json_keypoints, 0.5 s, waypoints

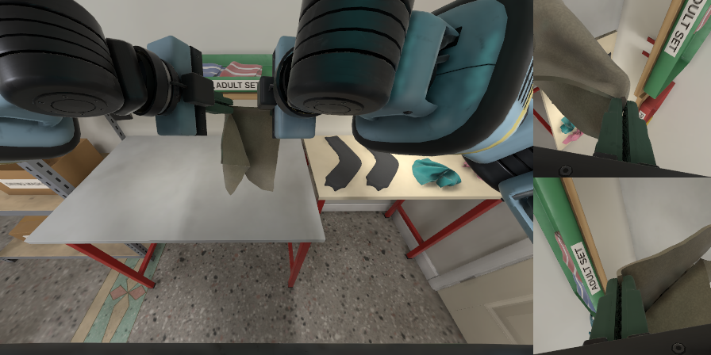R 517 -17 1154, 81 17 -56, -56 -1 -83, 2. L 521 77 1157, 75 -44 -50, 56 0 83, 3. Base. Head 0 46. Camera 199 0 1299, 70 0 -72, 0 -100 0
{"right": {"points": [419.6, -38.0, 1221.1, 523.5, -17.3, 1163.6, 510.8, -17.4, 1145.0]}, "left": {"points": [432.0, 129.1, 1217.2, 527.9, 76.8, 1166.2, 515.0, 76.8, 1147.2]}, "base": [0.0, 0.0, 0.000], "head": [0.002, 0.799]}

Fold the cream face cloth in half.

{"right": {"points": [396.3, -32.7, 1152.1, 498.9, -12.0, 1092.5, 487.5, -12.1, 1076.1]}, "left": {"points": [413.0, 134.7, 1152.5, 504.0, 82.3, 1093.6, 491.6, 82.2, 1077.9]}, "base": [0.7, -0.2, 0.000]}
